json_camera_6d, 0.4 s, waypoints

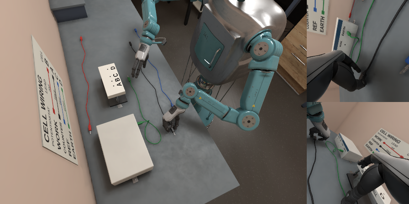R -71 -167 909, -19 74 65, -34 57 -75, 96, tips 15 -12 123, 21 106 124, 4 106 125. L 94 136 869, 15 83 53, 91 -32 25, 13, tips 15 -28 124, 16 -67 125, 6 -43 74. Base. Camera 1711, 6 -50 -87
{"right": {"position": [-0.071, -0.167, 0.909], "rotation": [0.921, 0.363, -0.144, -0.341, 0.570, -0.748], "gripper": 0.096, "thumb": [0.015, -0.012, 0.123], "index": [0.021, 0.106, 0.124], "middle": [0.004, 0.106, 0.125]}, "left": {"position": [0.094, 0.136, 0.869], "rotation": [-0.380, -0.451, 0.808, 0.913, -0.324, 0.248], "gripper": 0.013, "thumb": [0.015, -0.028, 0.124], "index": [0.016, -0.067, 0.125], "middle": [0.006, -0.043, 0.074]}, "base": [0.000, 0.000, 0.000]}

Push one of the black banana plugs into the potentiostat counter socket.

{"right": {"position": [-0.071, -0.168, 0.908], "rotation": [0.921, 0.363, -0.144, -0.342, 0.570, -0.748], "gripper": 0.096, "thumb": [0.015, -0.012, 0.123], "index": [0.021, 0.106, 0.124], "middle": [0.004, 0.106, 0.125]}, "left": {"position": [0.094, 0.137, 0.871], "rotation": [-0.379, -0.451, 0.808, 0.913, -0.323, 0.248], "gripper": 0.007, "thumb": [0.015, -0.032, 0.124], "index": [0.016, -0.063, 0.125], "middle": [0.006, -0.043, 0.074]}, "base": [0.000, -0.001, 0.000]}
